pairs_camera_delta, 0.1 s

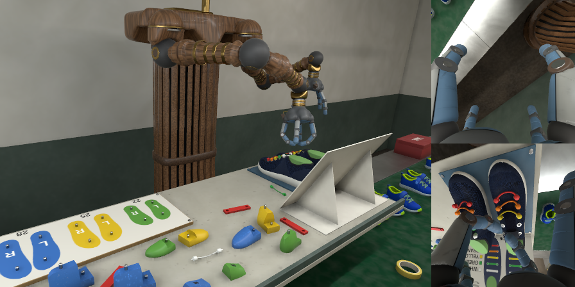R 377 10 1430, -3 100 -1, 95 2 -31, 18, tips 0 -19 163, 144 0 159, 0 19 163, -145 0 159. L 544 -205 1825, -5 95 30, -79 15 -60, 195, tips 0 110 179, 110 0 179, 0 -110 179, -110 0 179. Base. Camera 557, 4 -95 -31

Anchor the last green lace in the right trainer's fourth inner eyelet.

R: position x=-21 y=-1 z=-35 rotation rx=+3.6 ry=-15.3 rz=+0.1 thumb thumb_x=+0 thumb_y=-1 thumb_z=+0 index index_x=+2 index_y=+0 index_z=-2 middle middle_x=+0 middle_y=+0 middle_z=+0 ring ring_x=-2 ring_y=+0 ring_z=-2 | L: position x=+0 y=+0 z=-1 rotation rx=+0.1 ry=+0.0 rz=+0.0 | base forward=+0 left=+0 turn_left=+0.0
